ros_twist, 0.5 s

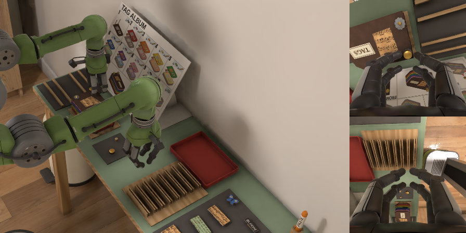R 476 -204 161, 0 0 -100, -100 -7 0, 7, tips 19 -12 146, 18 12 147, -18 12 147, -18 -12 147. L 535 221 77, 0 0 -100, 21 98 0, 25, tips 18 20 146, 18 -20 146, -18 -20 146, -18 20 146. Base. Camera -11 -1001 1239, 43 58 -70, 84 -53 8

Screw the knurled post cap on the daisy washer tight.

right_twist: {linear: {x: 0.000, y: 0.000, z: 0.000}, angular: {x: 0.00, y: 0.00, z: 0.00}}
right_gripper: {position: 0.007}
right_thumb: {thumb_x: 0.000, thumb_y: 0.000, thumb_z: 0.000}
right_index: {index_x: 0.000, index_y: 0.000, index_z: 0.000}
right_middle: {middle_x: 0.000, middle_y: 0.000, middle_z: 0.000}
right_ring: {ring_x: 0.000, ring_y: 0.000, ring_z: 0.000}
left_twist: {linear: {x: -0.013, y: 0.033, z: 0.000}, angular: {x: 0.00, y: 0.00, z: 2.10}}
left_gripper: {position: 0.025}
left_thumb: {thumb_x: 0.000, thumb_y: 0.000, thumb_z: 0.000}
left_index: {index_x: 0.000, index_y: 0.000, index_z: 0.000}
left_middle: {middle_x: 0.000, middle_y: 0.000, middle_z: 0.000}
left_ring: {ring_x: 0.000, ring_y: 0.000, ring_z: 0.000}
cmd_vel: {linear: {x: 0.000, y: 0.000}, angular: {z: 0.000}}
